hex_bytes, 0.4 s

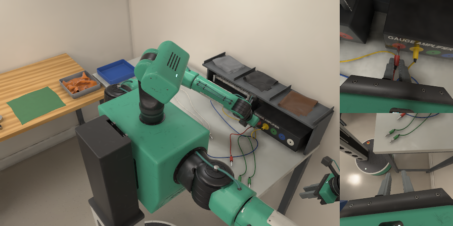R 493 907 638, -45 80 39, 67 1 74, 26. L 416 999 1113, 46 80 38, 64 0 -77, 13. Base. Camera 1891, 0 64 77, 100 0 0

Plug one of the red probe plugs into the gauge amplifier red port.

800800800800800800C468427FF82B7F47EB7F3FFF800800800
